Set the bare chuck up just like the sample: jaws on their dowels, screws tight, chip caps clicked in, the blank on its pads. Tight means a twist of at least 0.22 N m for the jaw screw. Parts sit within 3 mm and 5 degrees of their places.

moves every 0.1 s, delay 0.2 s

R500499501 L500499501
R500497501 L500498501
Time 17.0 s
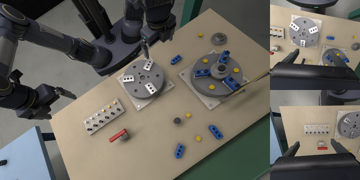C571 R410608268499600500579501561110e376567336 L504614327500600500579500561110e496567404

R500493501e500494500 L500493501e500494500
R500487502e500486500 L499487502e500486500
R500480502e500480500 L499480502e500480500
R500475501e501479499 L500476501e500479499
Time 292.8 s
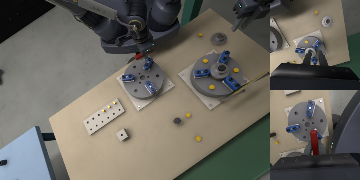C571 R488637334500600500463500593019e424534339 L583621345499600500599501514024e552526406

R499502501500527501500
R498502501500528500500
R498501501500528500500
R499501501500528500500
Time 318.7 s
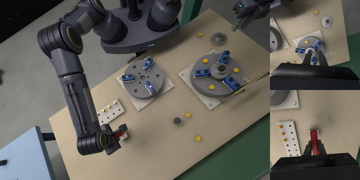C571 R451656238500600500556500417019e435567309 L583621344499600500599501514024e552526406

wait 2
R500499501
R500498501
R499497502
R498497503
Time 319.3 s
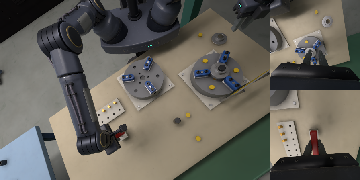C571 R451656239500600500556500417019e435567309 L583621345500600500599501514024e551526407

R497500504
R498502503
R499504502
R500505501
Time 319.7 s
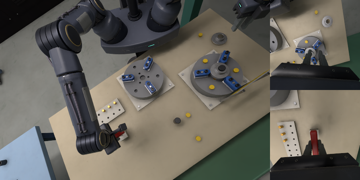C571 R450656239500600500556500417019e434566309 L583621345499600500599501514024e551526407

R500506501
R500506501
R500505501
R500505501
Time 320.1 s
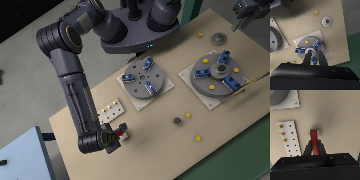C571 R450659239499600500556501417019e435567309 L583621345500600500599501514024e551526407

R500505501
R500505501
R500505501
R500505501
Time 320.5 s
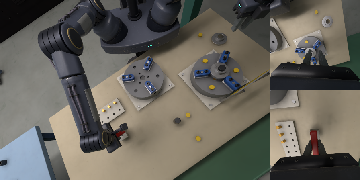C571 R450661239499600500556501417019e435568308 L583621345500600500599501514024e551526407

R500505501
R500505501
R500505501
R500505501
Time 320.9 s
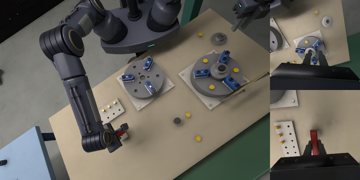C571 R450664239499600500556500417019e435569308 L583621345500600500599501514024e551526407

R500505501
R500505501
R500504501
hold
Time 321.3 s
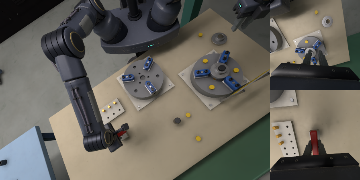C571 R450666239499600500556500417019e435571307 L583621345500600500599501514024e551526407

hold
R500499501500500500500
hold
hold
hold
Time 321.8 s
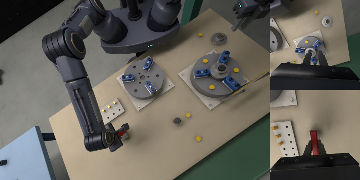C571 R450667239499600500556501417019e435571307 L583621345500600500599501514024e551526407

R499499501500500500500
hold
hold
hold
R500499501500500500512
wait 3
R499499501
hold
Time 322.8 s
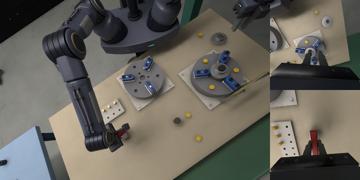C571 R450667239499600500556501417027e435571307 L583621345500600500599501514024e551526407

R499498501 L498500499500500500524
R500489501500500499500 L494503491500501500500
R500478501 L488508481500502500500
R497467503500497499500 L482513469500503500500
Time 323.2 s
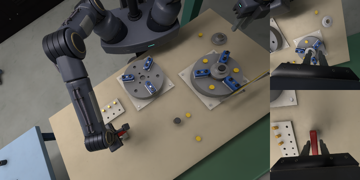C571 R450666240499600500556501417031e435570307 L583621344499600500599501514024e552526406

R493462508500494499500 L478517461500503500500
R482467520500489500500 L475518456499503500500
R471475533500486500500 L473520455499504500500
R465481540500484500500 L474519456499504500500
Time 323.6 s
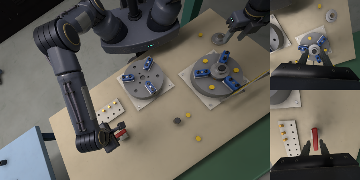C571 R448653242500600500561500420031e431560313 L575627330499600500600501510048e559529393

R463482541500484500500 L474519455500504500500
R464484540500484500500 L475518456500503500500
R462483541500484500500 L474519455499504500500
R464483540500484500500 L475519456499504500500
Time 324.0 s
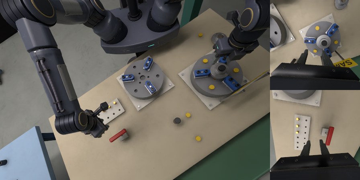C571 R436646255500600500575500434031e422548322 L566634314499600500600501505048e563532379

R463483541501484500500 L475520455499504500500
R465484540501484500500 L477522458499503499500
R463483541501484500500 L477527459499503500500
R464483540500484500500 L481534467499504500500
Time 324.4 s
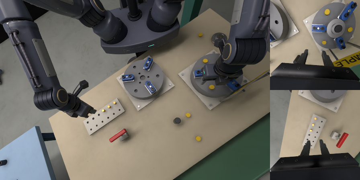C571 R421639272501600499588499453031e411537337 L555643295499600501600501500048e563540359

R464482541500484501500 L485543472499504500500
R464483541500484501500 L487547476499504500500
R464483541501484500500 L488547477499503500500
R464483541501484500500 L489543479499503500500
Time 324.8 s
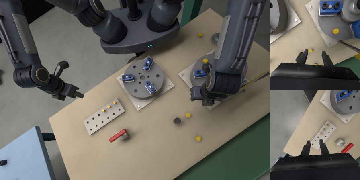C571 R404631290500600499598500478031e400530359 L546660278499600500600501494048e558556338

R465483539500484500500 L491536482499503500500
R467484537500485501500 L493528486
R472487532501487501500 L495518491500502500500
R480490524501491500500 L498508496
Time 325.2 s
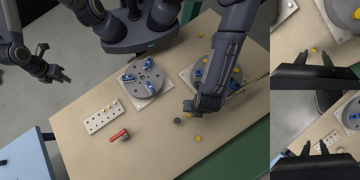C571 R389625307501600500600499501031e398527377 L541677270499600500599501489048e555569328

R486493516500494500500
R493496508
hold
hold
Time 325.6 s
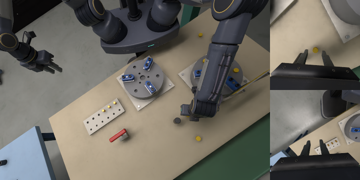C571 R382621315501600500599499513031e398527383 L540680268499600500599501488048e554571326

L500500501
hold
hold
hold
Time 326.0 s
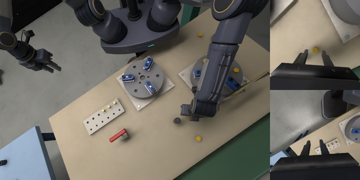C571 R381621316500600500599500514031e398527384 L540680268499600500599501488048e554571326

L501499502
hold
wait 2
L500506498499499499500
L501513495
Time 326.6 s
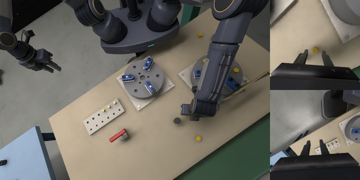C571 R381621316500600500599500514031e398527384 L541680268499600500599501488048e555571326

L500516496
L501515499e502514495
L501511501
L500507501
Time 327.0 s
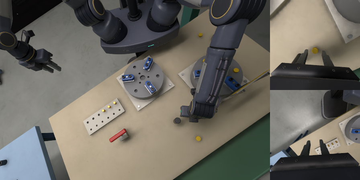C571 R381621316500600500599500514031e398527384 L541686266500600500599500489048e554576324

L500503501
hold
hold
hold
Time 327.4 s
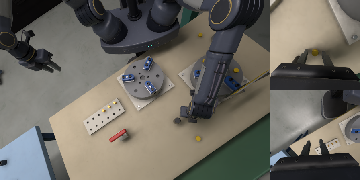C571 R381621316500600500599500514031e398527384 L541689267500600500599500489048e554577323

hold
hold
L500498500
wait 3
L501500501500500500460
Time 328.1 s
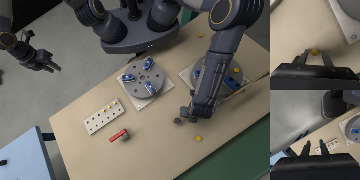C571 R381621316500600500599500514031e398527384 L541689266500600500599500489048e554577323

L501500501500500500460
L501499501500500500460
L500499501
L500499501500500500460
L500500501500500500471
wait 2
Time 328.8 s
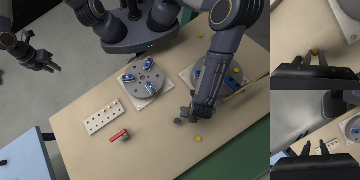C571 R381621316500600500599500514031e398527384 L541688266500600500599500489023e554577323

L500493501
L500482501
L495471506
L485464515500501500500
L475465525
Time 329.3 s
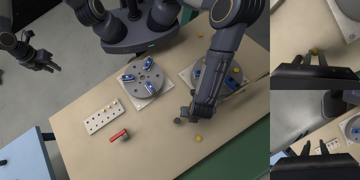C571 R381621316500600500599500514031e398527384 L541684266500600499599500489022e554572326

L469471532500501500500
L465475536501501500500
L464475537501501500500
L464475537501502500500
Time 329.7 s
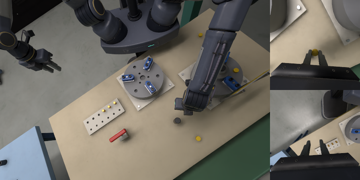C571 R381621316500600500599500513031e398527384 L530671277500600499599499488022e549557333

L464475537
L463477536500501501500
L463480537500501501500e488480517
L462485539e486483515
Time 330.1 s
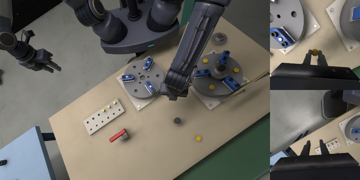C571 R381621316500600500599500513031e398527384 L515661292501600499599499486022e543546341

L462491539501501500500e482487511
L461496540501502500500e478490508
L460499541e476491507
L461500540500501500500
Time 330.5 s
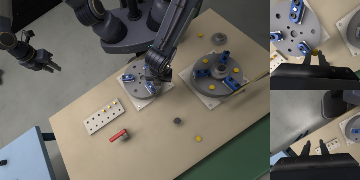C571 R381621316500600500599500513031e398527383 L499655308500600500599500484022e536539347

L460501541
L461503540500501501500
L460506540500502501500
L467513534
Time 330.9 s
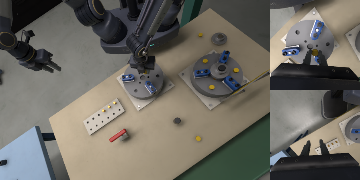C571 R381621316500600500599500513031e398527383 L482656325501600499598499483022e523536350

L475522527
L485526517
L494523508
L500515502500501500500
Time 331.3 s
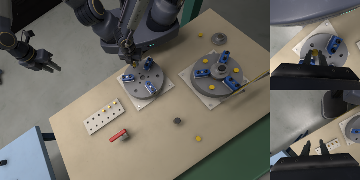C571 R381621316500600500599500513031e398527383 L469663338500600500598500481022e508539350

hold
hold
L500499501
hold
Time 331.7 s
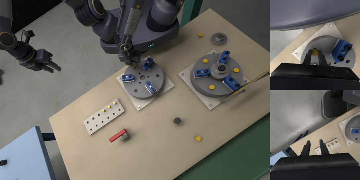C571 R381621316500600500599500514031e398527383 L468668338500600500598500480022e505541348

L500500501
hold
L501502502
L501503502
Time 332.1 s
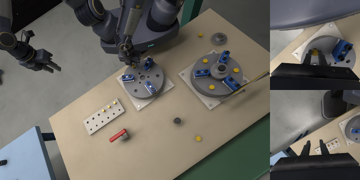C571 R381621316500600500599500513031e398527383 L468668338500600500598500480022e505541348

L500504501
L500504501
L501505501
L501505501
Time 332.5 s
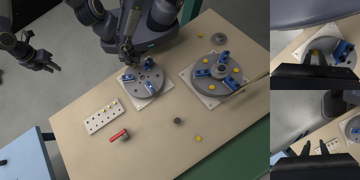C571 R381621316500600500599500514031e398527383 L468670338501600500598499480022e503542347

L501507502
R501499502 L500506502
L500506502
L500507502
